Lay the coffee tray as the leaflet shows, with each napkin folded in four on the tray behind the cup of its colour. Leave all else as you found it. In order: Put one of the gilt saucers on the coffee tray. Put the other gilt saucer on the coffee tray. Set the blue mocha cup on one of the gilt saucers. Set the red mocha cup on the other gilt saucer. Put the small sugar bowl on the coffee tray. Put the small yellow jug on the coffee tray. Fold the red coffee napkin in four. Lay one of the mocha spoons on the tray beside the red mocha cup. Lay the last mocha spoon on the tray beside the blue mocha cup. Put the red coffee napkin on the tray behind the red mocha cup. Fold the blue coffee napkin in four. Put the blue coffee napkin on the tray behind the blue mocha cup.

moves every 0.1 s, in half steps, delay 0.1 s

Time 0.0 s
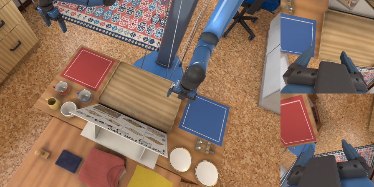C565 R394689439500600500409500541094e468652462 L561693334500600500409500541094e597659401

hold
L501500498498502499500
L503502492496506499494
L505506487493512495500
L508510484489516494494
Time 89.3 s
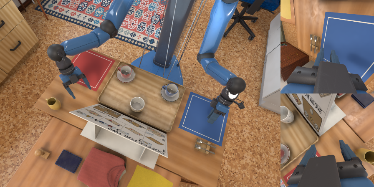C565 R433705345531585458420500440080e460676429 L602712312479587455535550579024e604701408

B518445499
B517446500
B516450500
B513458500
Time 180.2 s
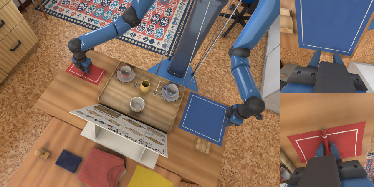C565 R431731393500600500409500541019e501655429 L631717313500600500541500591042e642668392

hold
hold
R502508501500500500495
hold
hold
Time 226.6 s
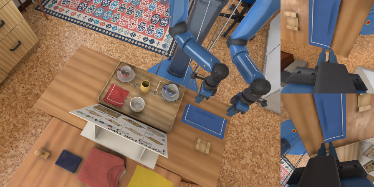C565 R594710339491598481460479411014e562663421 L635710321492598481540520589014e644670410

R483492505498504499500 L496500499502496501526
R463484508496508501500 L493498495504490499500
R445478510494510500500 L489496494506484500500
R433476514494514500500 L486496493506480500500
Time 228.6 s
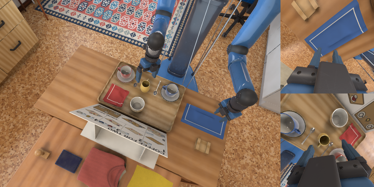C565 R517700368489595472411478461094e547670457 L620712317499600496461503592040e640669395

R418498534498522495500 L485506499502474501500
R417500536496522494500 L485508499502474501500
R419498537496524494500 L485510501502476501500
R420496535497524497500 L485508501502476501500
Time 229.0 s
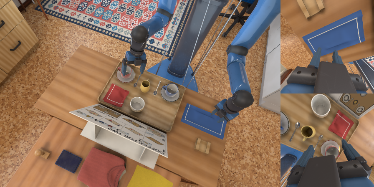C565 R499700376489595471404482477094e548670456 L616714317499600497443502582040e639669394

R418498534497522497500 L485508499502474501500
R417500536498522495500 L485508499502474501500
R417500536498524495500 L483508500502474501500
R420498535498524495500 L483508500502474501500
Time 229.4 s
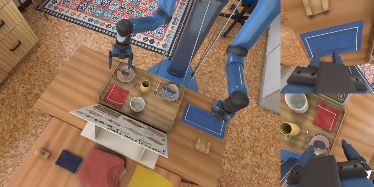C565 R480700384488595470401486495094e544670451 L613716317499600499428501569040e638669393

R420498535496522494500 L485508501502474501500
R420498535496522494500 L485510501502476501500
R427498533498520495500 L487514500502478501500
R434500530497518497500 L489516500500480500500
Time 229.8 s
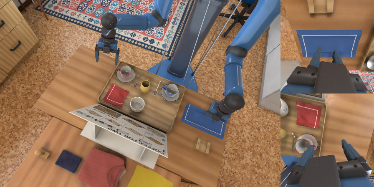C565 R463699392487594469401491512094e535669447 L609718317499600500416500554040e637668391

R444500525499516497500 L493520502500482500500
R455498520499514497500 L496524501500486500500
R466498513499510497500 L498522499500490500500
R476500508500506500500 L500516500500494500500
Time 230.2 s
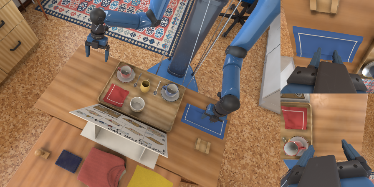C565 R451699397486594469403494524094e529668445 L608723317500600500410500543040e637668391

R489500507 L500508500
hold
L502500501
hold
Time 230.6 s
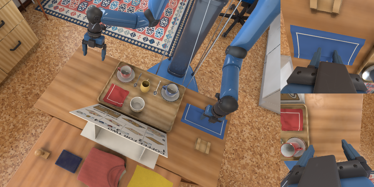C565 R449699398486594469403494525094e528668445 L608725317500600500409500541040e637668392

L500500500500500500504
L500504500
L498508499
R500500500 L498512499
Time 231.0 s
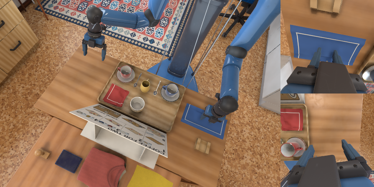C565 R449699398486594469403494525094e528668445 L608725317500600500409500541044e637668391

L500514500
L501514498
L501512498
L501510498
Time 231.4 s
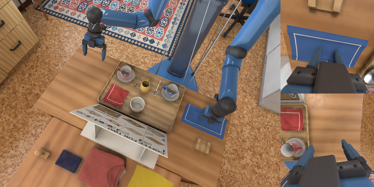C565 R449700398486594469403494525094e528668445 L608729317500600500409500541044e637668391

L500506500500500500505
L500502500
hold
L500500500500500500497
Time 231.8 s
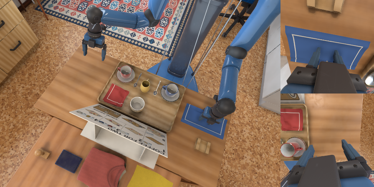C565 R449700398486594469403494525094e528668445 L608730317500600500409500541049e637668391

hold
hold
hold
hold
hold
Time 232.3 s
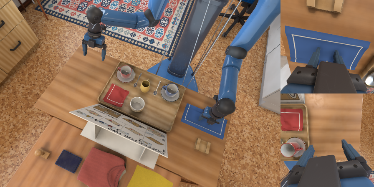C565 R449700398486594469403494525094e528668445 L608730317500600500409500541046e637668391

hold
L500500500
L500504500
L500506500
L500506500
hold
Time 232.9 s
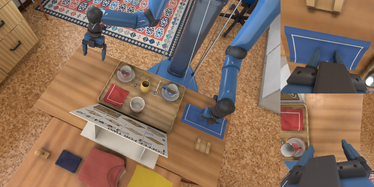C565 R449699399486594469403494525094e528668445 L608730317500600500409500541046e637668391

L500508500
hold
L500506500
hold
hold
L500506500500500500495
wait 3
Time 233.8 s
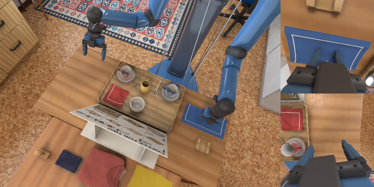C565 R449699399486594469403494525094e528668445 L608730317500600500409500541042e637668391

hold
hold
L502508501500500500495
hold
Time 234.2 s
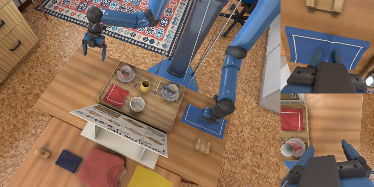C565 R449699399486594469403494525094e528668445 L608730316500600500409500541037e637668391

L502506501
hold
L500506500500500500495
hold
hold
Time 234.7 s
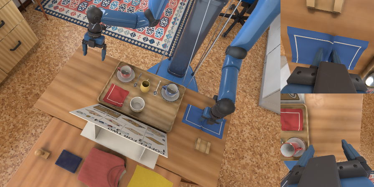C565 R449699399486594469403494525094e528668445 L608730316500600500409500541032e637668391

L501508503
L502508501500500500495
L502506501
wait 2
L499508502500498500495
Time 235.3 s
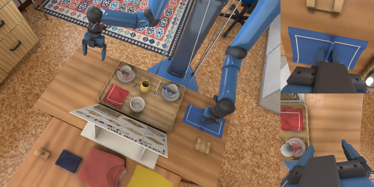C565 R449700399486594469403494525094e528668445 L608730316500600500409500541027e637668391

hold
hold
L502506501
L502506501502500501496
hold
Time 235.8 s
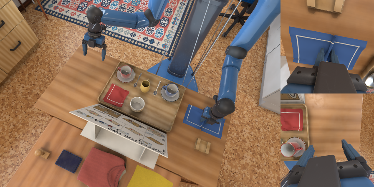C565 R449700399486594469403494525094e528668445 L608730316499600500409500541019e637668391

L499508502
hold
L501506503500500500494
hold
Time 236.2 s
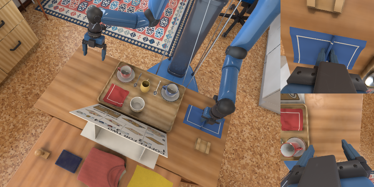C565 R449699399486594469403494525094e528668445 L608730316499600500409499541013e637668391

hold
L500508500
L500508500500500500497
L501506503500500500505
